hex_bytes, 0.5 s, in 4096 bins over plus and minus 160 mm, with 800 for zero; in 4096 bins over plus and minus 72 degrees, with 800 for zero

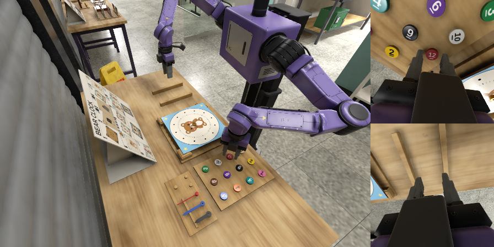R -102 512 858, 0 100 -1, -47 1 88, 40. L 175 609 406, 1 100 0, -92 0 40, 37. Base. Camera 646, -1 73 69, 100 2 0

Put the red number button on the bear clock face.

8008008008008008009308038008677FE80D7F29AD800800800
